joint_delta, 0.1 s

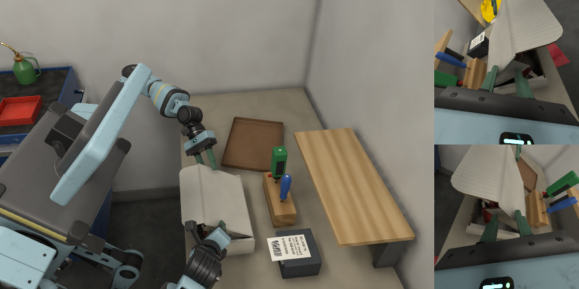R joints 88 26 -46 107 90 -67 -77, 506 23 891, 1 87 -49, 65 37 66, 36. L joints 125 94 -95 133 121 -32 -90, 442 262 889, 45 -74 -49, -75 -1 -66, 37. Torso joints 280. Base. Camera 622 -578 1788, -13 73 -68, 99 16 -2

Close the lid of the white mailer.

R490504496511485510491499 L496537501489541477435499 B500500500
